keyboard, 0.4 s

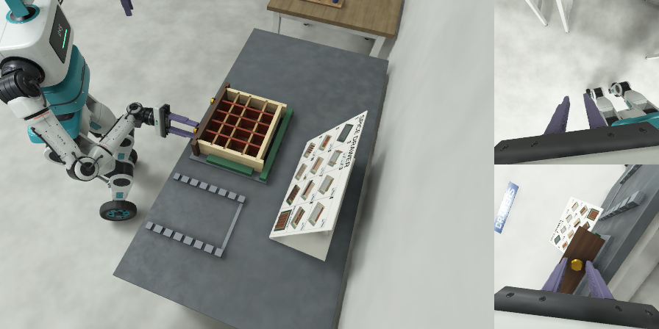R -200 970 720, 94 0 -35, -13 94 -33, 45. L -510 825 1261, 0 100 0, 8 0 -100, 34. Base. Camera 1021, 0 86 51, 100 0 0

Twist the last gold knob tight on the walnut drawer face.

R> a48 r14 w11 z14
